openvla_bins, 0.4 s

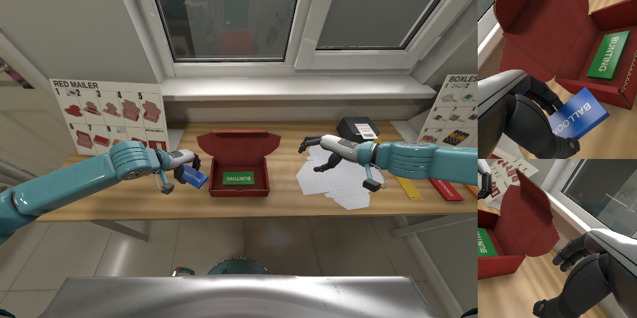R 229 0 513, -34 40 85, -55 -82 17, 60, tips 15 9 124, 21 84 125, 4 84 125. L -169 51 556, 0 58 81, -50 70 -51, 47, tips 15 -14 124, 21 -76 125, 4 -76 125. Base. Head 0 54. Camera 1307, 0 -58 -81

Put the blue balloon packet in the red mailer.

128 128 128 128 128 128 160 128 128 128 128 128 128 128 128 128 195 114 114 128 92 79 85 128 128 128 128 128 128 128 128 128 128 128 128 128 128
